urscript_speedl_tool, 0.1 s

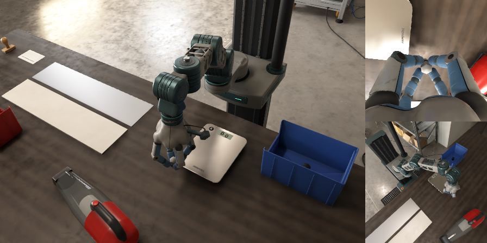R -76 778 601, -5 99 -12, -92 -9 -37, 22, tips 0 -20 156, 20 0 156, 0 21 156, -21 0 157. Camera 883, -5 71 70, 100 6 0

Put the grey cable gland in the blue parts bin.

speedl(in_tool([0.019, -0.050, -0.029, 0.00, 0.00, 0.00]), a=5)
rq_move(243)
set_thumb([0.000, 0.000, 0.000])
set_index([0.000, 0.000, 0.000])
set_middle([0.000, 0.000, 0.000])
set_ring([0.000, 0.000, 0.000])
